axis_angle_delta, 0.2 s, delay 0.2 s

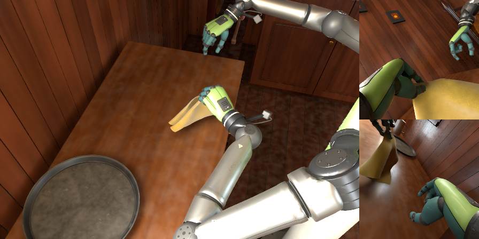R 662 -102 145, 5 25 -97, 22 94 25, 29, tips 15 17 124, 15 78 125, 6 43 75, -10 40 66, -21 39 60. L 504 116 177, 79 -17 -59, -57 13 -81, 0, tips 15 -35 125, 17 -51 125, 6 -45 63, -10 -43 56, -22 -42 51. Camera 66 687 927, 44 -45 -78, -72 -70 0

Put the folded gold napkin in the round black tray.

right position: 0.0 0.0 0.0; thumb: 0.0 0.0 0.0; index: 0.0 0.1 0.0; middle: 0.0 0.0 -0.1; ring: 0.0 0.0 0.0; little: 0.0 0.0 0.0
left position: 4.8 2.4 4.8; rotation: 0.21 0.88 0.42 5.7; thumb: 0.2 -2.4 -0.9; index: 0.3 2.3 -1.0; middle: 0.0 0.1 0.0; ring: 0.0 0.0 0.0; little: 0.1 0.1 0.1
